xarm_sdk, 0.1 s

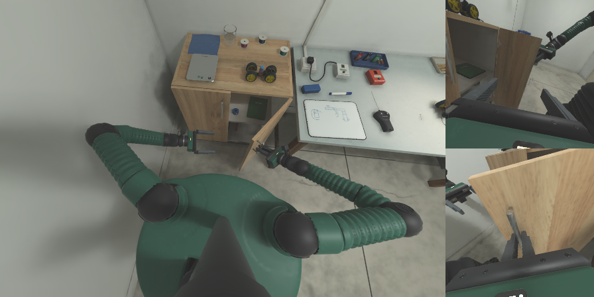R 444 -135 671, 46 69 -56, 83 -56 0, 12. L 420 142 682, 25 -93 -27, -96 -26 2, 110. Base. Camera 89 11 1493, 35 7 -93, 20 -98 0
right.set_servo_cartesian([443.8, -135.3, 670.8, -180.0, -55.7, 56.1])
right.set_gripper_position(91)
left.set_servo_cartesian([420.2, 142.3, 681.7, 175.3, -74.4, -70.1])
left.set_gripper_position(850)
base.move(0.0, 0.0, 0.0)

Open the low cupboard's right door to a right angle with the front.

right.set_servo_cartesian([425.4, -183.7, 671.4, -179.9, -55.7, 60.0])
right.set_gripper_position(1)
left.set_servo_cartesian([419.8, 142.6, 681.9, 175.6, -74.4, -70.4])
base.move(-0.1, 0.1, 0.0)
